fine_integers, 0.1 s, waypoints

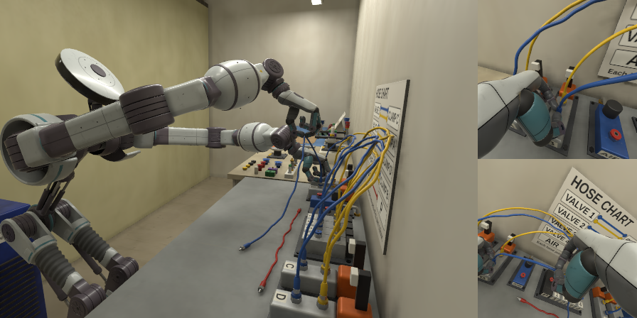R 926 144 281, 8 -1 -100, 99 -8 9, 0, tips 24 48 134, 28 67 136, 9 56 79. L 984 327 71, 31 -45 -84, -82 -57 0, 0, tips 26 -43 133, 28 -69 135, 9 -56 79. Base. Camera 1027 -892 433, -30 93 -22, 95 32 1
92562,14442,28080,22655,20815,868,0,2432,4812,13363,2787,6718,13621,876,5576,7850,98420,32747,7107,24587,-12942,7368,0,2565,-4281,13290,2770,-6880,13455,899,-5571,7871,0,0,0

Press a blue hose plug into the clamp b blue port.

92708,14501,27993,22659,20826,850,0,2496,5561,13001,2935,5847,13116,878,5525,7876,98531,32593,7225,24620,-12943,7230,26,2670,-5757,12628,3021,-5511,12709,902,-5576,7866,9,-3,-1
